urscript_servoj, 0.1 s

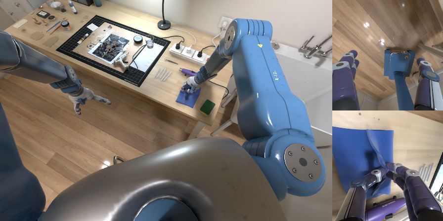R joints 98 21 78 63 -23 -131, 578 -301 804, 25 32 -92, 58 71 40, 0, tips 0 -11 145, 12 4 147, -12 3 147. L joints 124 0 98 0 -26 90, 545 225 950, 0 0 -100, 0 -100 0, 126, tips 0 75 145, 12 -74 147, -12 -74 147. Torso joints 845. Camera 138 -20 1584, 39 -14 -91, -31 -95 1
servoj([1.7044, 0.3683, 1.3602, 1.0921, -0.4015, -2.2887]) # right
rq_move(255) # right
set_thumb([0.000, -0.011, 0.145]) # right
set_index([0.012, 0.004, 0.147]) # right
set_middle([-0.012, 0.003, 0.147]) # right
servoj([2.1707, 0.0008, 1.7019, 0.0027, -0.4516, 1.5675]) # left
rq_move(0) # left
set_thumb([0.000, 0.075, 0.145]) # left
set_index([0.012, -0.074, 0.147]) # left
set_middle([-0.012, -0.074, 0.147]) # left
set_torso([0.845])

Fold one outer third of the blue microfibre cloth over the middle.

servoj([1.6441, 0.3924, 1.3246, 1.2514, -0.4670, -2.4639]) # right
set_thumb([0.000, -0.001, 0.141]) # right
set_index([0.012, -0.005, 0.143]) # right
set_middle([-0.012, -0.007, 0.142]) # right
servoj([2.1702, 0.0015, 1.7019, 0.0016, -0.4509, 1.5679]) # left
